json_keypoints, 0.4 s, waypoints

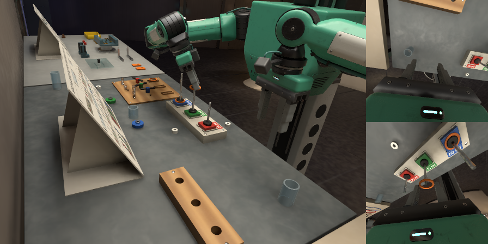R 424 -60 144, -39 23 -89, -50 -87 0, 40. L 435 299 184, 0 0 -100, 0 -100 0, 57. Base. Camera 888 659 453, -45 -76 -48, -88 47 7
{"right": {"points": [471.2, -87.5, 251.2, 438.8, -34.3, 144.3, 409.0, -86.3, 144.3]}, "left": {"points": [434.1, 299.9, 303.7, 434.4, 260.9, 183.8, 434.6, 337.9, 183.5]}, "base": [0.0, 0.0, 0.000]}

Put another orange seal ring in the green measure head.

{"right": {"points": [471.0, -87.7, 179.5, 437.5, -38.6, 72.4, 411.9, -81.5, 72.3]}, "left": {"points": [435.3, 299.8, 303.5, 434.6, 261.0, 183.7, 434.8, 337.9, 183.4]}, "base": [0.2, 0.1, 0.000]}
